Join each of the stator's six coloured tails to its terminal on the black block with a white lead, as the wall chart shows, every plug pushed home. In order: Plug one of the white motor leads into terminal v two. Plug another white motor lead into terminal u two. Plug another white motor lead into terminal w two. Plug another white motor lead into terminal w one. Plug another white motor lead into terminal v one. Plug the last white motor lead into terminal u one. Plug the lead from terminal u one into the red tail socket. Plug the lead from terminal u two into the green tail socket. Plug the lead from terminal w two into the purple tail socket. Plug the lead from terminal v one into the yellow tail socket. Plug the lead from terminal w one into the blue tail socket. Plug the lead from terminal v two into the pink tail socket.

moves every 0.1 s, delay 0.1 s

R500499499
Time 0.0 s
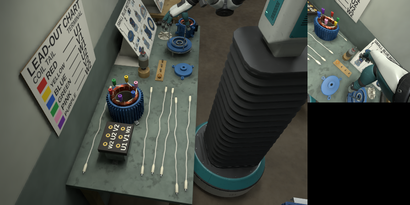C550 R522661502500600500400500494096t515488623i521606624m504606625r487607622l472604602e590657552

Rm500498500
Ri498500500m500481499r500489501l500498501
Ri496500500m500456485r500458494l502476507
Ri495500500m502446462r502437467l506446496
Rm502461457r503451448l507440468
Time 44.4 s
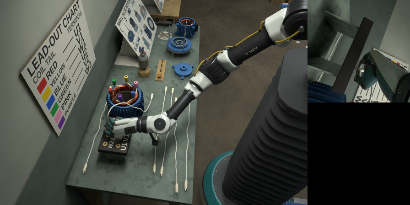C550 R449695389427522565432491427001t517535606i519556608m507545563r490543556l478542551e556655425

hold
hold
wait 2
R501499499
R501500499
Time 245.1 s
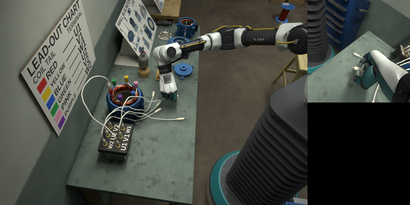C550 R520714438520598499507497400001t518534606i518557608m506544566r490542559l479541553e581660481

R512483476500499500500
R514487475
R516491474
R516492472499499500500
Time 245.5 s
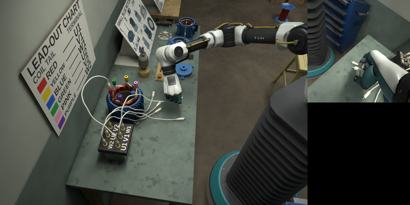C550 R524708428520598499508497400001t518534606i518557608m506544566r490542559l479541553e582657484

R516492472
R515493472
R514497473
R511503472500499500500
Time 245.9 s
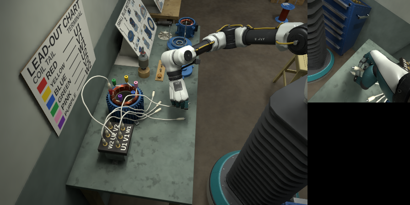C550 R530706418520598498509496400001t518534606i518557608m506544566r490542559l479541553e583659483

R507508472
R504512472
R502515473
R501516473
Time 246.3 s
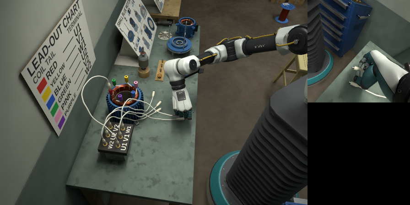C550 R533710407521598499510496401001t518534606i518557608m506544566r490542559l479541553e584671474

R500518475500499500500
R500520480
R500523486
R501524493
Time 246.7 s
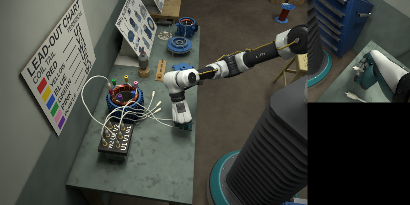C550 R532717399521598499511496401001t518534606i518557608m506544566r490542559l479541553e586683460

R501522498
R501518500
R500513500
R501508500
